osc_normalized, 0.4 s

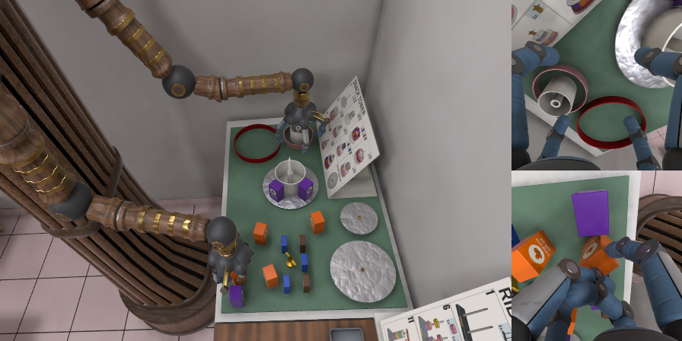R 432 -279 97, 0 0 -100, -65 76 0, 0, tips 0 20 149, 31 0 181, 0 -24 110, -30 0 181. L 686 260 148, 0 0 -100, 14 -99 0, 136, tips 0 78 178, 78 0 179, 0 -78 179, -78 0 179. Base. Camera 602 -698 1195, -8 60 -79, 100 0 -9

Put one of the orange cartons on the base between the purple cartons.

[0.002, -0.005, 0.078, 0.000, 0.000, 0.000, 1.00, 0.000, 0.000, 0.000, -0.007, 0.000, 0.002, 0.000, 0.000, 0.000, 0.000, 0.000, 0.000, 0.000, 0.000, 0.000, 0.000, 0.000, 0.000, -0.40, 0.000, 0.000, 0.000, 0.000, 0.000, 0.000, 0.000, 0.000, 0.000, 0.000, 0.000, 0.000, 0.000, 0.000, 0.000]
